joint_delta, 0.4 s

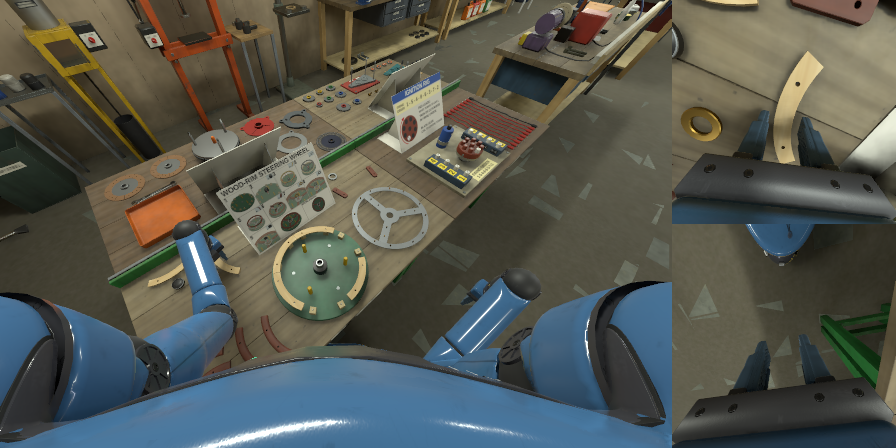R joints 50 -8 121 0 -113 0, 269 -441 102, 0 0 -100, 77 64 0, 40. L joints 31 17 78 0 -95 -156, 473 453 30, 0 0 -100, 82 -57 0, 40. Torso joints 789. Base. Camera 101 -1 848, 55 -1 -83, -2 -100 0

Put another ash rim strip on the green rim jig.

L500502458500541500500 B500500500
